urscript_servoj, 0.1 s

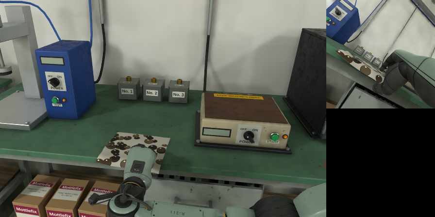R joints -90 47 46 -87 -92 89, 335 677 859, 77 -1 -64, 64 -5 77, 31, tips 19 21 149, 20 91 150, 8 52 89, -13 48 80. Torso joints 464. Camera -335 522 1385, 90 12 -43, 14 -99 1
servoj([-1.5712, 0.8201, 0.8079, -1.5236, -1.6128, 1.5514])
rq_move(186)
set_thumb([0.019, 0.021, 0.149])
set_index([0.020, 0.091, 0.150])
set_middle([0.008, 0.052, 0.089])
set_ring([-0.013, 0.048, 0.080])
set_torso([0.464])

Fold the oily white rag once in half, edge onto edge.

servoj([-1.5727, 0.8171, 0.8159, -1.5244, -1.6137, 1.5466])
rq_move(194)
set_thumb([0.019, 0.025, 0.149])
set_index([0.020, 0.088, 0.150])
set_middle([0.007, 0.053, 0.089])
set_ring([-0.013, 0.048, 0.079])
